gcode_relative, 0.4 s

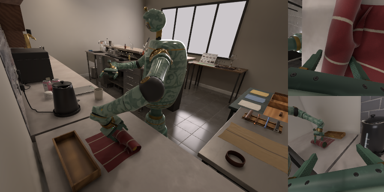R 424 -95 223, 11 97 -21, 99 -11 0, 110. L 249 388 38, -40 -34 -85, 64 55 -53, 75. Base. Camera 158 991 557, -4 -91 -41, -100 2 6

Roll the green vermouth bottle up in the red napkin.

T2 G91 G1 X1.3 Y0.6 Z2.0 A-0.2 B0.2 C0.0 S79.8
